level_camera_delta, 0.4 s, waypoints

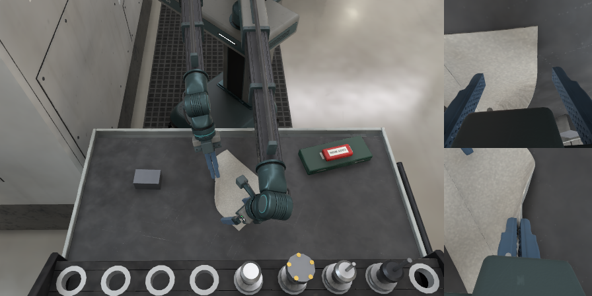R -17 954 536, 20 86 -46, -98 15 -15, 3. L 45 958 413, -35 88 32, -72 -3 -70, 80. Camera 996, 0 83 55, 100 0 0

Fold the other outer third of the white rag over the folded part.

R518488520476429516499 L498502500500499497500
